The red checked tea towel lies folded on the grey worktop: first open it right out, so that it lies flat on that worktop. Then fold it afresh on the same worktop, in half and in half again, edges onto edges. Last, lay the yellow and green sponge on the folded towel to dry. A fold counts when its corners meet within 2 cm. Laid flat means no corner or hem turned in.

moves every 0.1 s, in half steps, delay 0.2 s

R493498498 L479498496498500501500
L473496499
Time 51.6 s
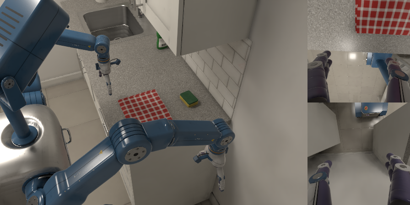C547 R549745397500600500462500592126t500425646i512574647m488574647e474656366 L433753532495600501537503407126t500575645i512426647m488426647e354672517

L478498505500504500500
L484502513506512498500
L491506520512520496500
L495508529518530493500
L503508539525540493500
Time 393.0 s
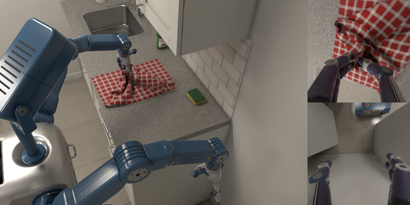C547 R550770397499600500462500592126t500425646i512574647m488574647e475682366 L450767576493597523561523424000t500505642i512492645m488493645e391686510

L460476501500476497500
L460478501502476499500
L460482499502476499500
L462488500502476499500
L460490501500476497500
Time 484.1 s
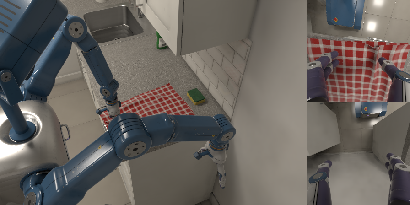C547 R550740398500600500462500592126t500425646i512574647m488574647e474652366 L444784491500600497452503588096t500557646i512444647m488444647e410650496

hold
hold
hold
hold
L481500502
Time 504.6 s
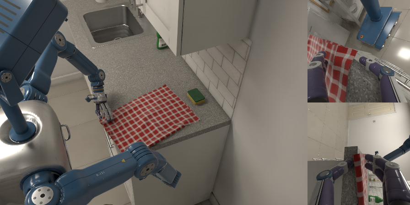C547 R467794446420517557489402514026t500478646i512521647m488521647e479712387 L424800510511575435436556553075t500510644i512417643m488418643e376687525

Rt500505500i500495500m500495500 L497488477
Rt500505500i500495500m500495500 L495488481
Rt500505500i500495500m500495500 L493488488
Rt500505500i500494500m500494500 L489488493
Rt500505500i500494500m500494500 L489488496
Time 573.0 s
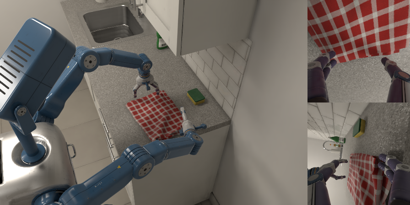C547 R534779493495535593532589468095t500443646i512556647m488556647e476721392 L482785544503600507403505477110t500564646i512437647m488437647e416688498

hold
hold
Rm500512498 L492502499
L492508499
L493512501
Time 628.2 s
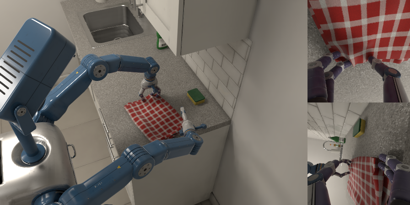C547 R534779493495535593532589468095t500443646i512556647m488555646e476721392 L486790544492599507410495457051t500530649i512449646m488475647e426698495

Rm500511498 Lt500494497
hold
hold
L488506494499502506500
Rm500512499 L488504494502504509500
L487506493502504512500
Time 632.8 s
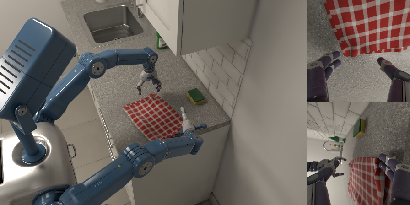C547 R535777492495536593531589468098t500443646i512556647m488562645e476718392 L487781547497600499408497462088t500553645i512448647m488448647e423697498

R489490470496498501500m500492502 L485504491
R494494467494496502500
R497496461493496503500m500495501
R499500457493496503500
R494504461493496503500
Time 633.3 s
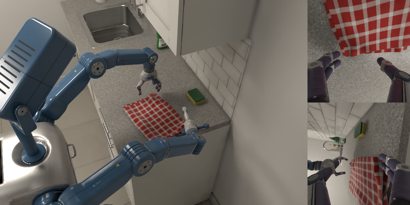C547 R537774487494538592532588465096t500443646i512556647m488558647e477713389 L487781547497600499408497462088t500553645i512448647m488448647e423697498

R489506468494496502500
R484508477494498502500
hold
hold
R480508491
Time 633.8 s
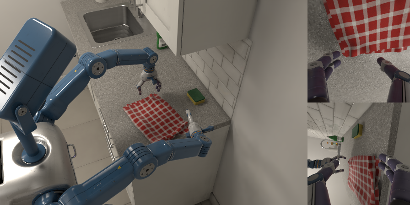C547 R540773481492542590533587462095t500443646i512556647m488556647e478712387 L487781547497600499408497462088t500553645i512448647m488448647e423697498

hold
hold
hold
hold
hold
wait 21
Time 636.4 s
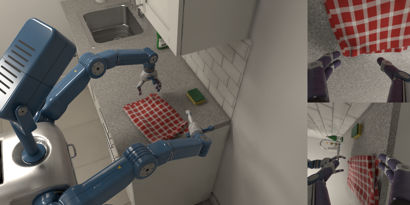C547 R540773481492542590533587462095t500443646i512556647m488556647e478712387 L487781547497600499408497462088t500553645i512448647m488448647e423697498

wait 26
R483506483 L490502488498494501500t500493500i500505500m500505500
R486506473 L496498483500486500500t500487500i500511500m500512500
R491506463 L503496475502478499500
R493508457500498503500 L509494470502472499500i500511500m500512500
R495506450 L513494469502470499500t500496500i500504500m500505500
R495508450 L515496467503470497500t500497500i500505500m500504500
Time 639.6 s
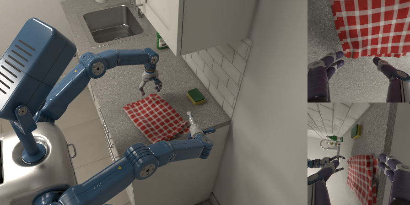C547 R542772477492542590533587462095t500443646i512556647m488556647e480711384 L490780544499600500414499450065t500541645i512458647m488460647e424696496

R495508453498498504500 L512498467503470497500t500501500i500501500m500501500
R495506455 L512496467503470497500t500495499i500505499m500505499
R496506454498498504500 L513494469502470496500t500499500i500501500m500501500
R495508453 L515496467502470496500t500494499i500505499m500504499
R495508453498498504500 L515498467502470496500t500500501i500501500m500499500
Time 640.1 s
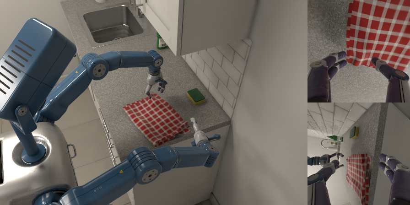C547 R545772467491542590534587463095t500443646i512556647m488556647e482708379 L497778537502600503430503429056t500537645i512464647m488465646e427693491

R496508457 L515500467503472495500i500500499
R494506464500498503500 L516500469503470495500i500499500
R489508470500498503500 L516500469503470495500i500499500
R485508481 L516500469502472496500
L516500466502472496500
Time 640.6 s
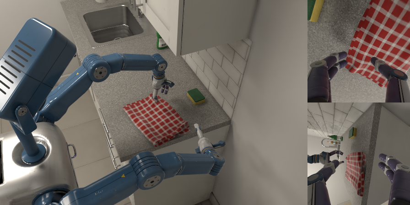C547 R548772458490542590534587464095t500443646i512556647m488556647e484707374 L504777531506600507451509413056t500537646i512464646m488464646e430692486

L516500466502472493500
L515502465502470493500
R484506493 L515502465502470493500
L518504465502470493500
L521504462502470493500
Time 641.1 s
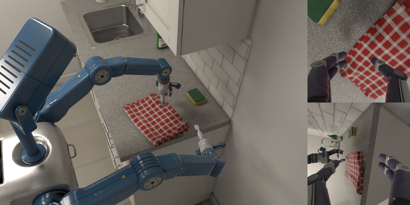C547 R548772458490542590534587464095t500443646i512556647m488556647e485707374 L511776523509599511476513404056t500538646i512464646m488464646e433691480

L523504458504468492500
L525504454504466489500
L525504451504464489500
L528506449503462487500
L528508449503464487500
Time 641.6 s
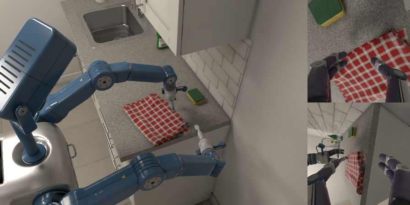C547 R548772458490542590534587464095t500443646i512556647m488556647e485707374 L520777514514597518506517402056t500538646i512464646m488464646e437691472

L525508451503466487500
L524508453503468487500
L519510454501470489500
L514514457502472490500
L508516465502478493500
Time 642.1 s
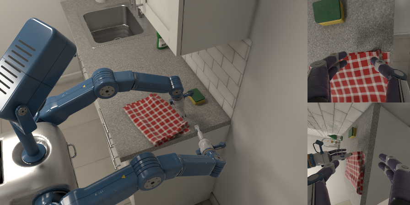C547 R548772458490542590534587464095t500443646i512556647m488556647e485707374 L530778503518595525537517409056t500538646i512464646m488464646e442694463

L501518473501484494500
L495526481500490497500
L488532489
L483542495
L479546499498500501500
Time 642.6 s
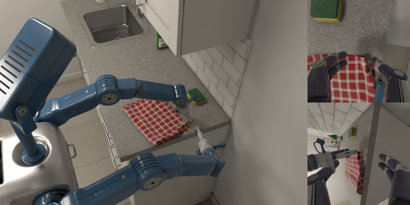C547 R548772458490542590534587464095t500443646i512556647m488556647e485707374 L534781498520593529550516415056t500538646i512464646m488464646e444698459

L478536498
hold
hold
hold
L481510495
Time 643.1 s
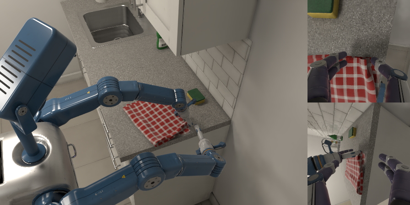C547 R548772458490542590534587464095t500443646i512556647m488556647e485707374 L534787498521593529550515415056t500538646i512464646m488464646e445700460

hold
L476516496501496504500
L473518499501494504500
L471520503498494504500
L472520507496494501500
L472518510493494498500
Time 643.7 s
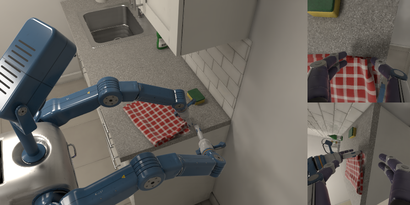C547 R548772458490542590534587464095t500443646i512556647m488556647e485707374 L534787499520593530552516416056t500538646i512464646m488464646e445701460

L473512511492496496500
L479508509492498496500
L484508505493500498500
L486510501493502498500
L486510498493502498500
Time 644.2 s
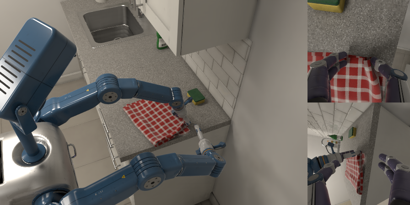C547 R548772458490542590534587464095t500443646i512556647m488556647e485707374 L531790502523594526556509417056t500538646i512464646m488464646e443699464

L486510496
L486510496
hold
hold
hold
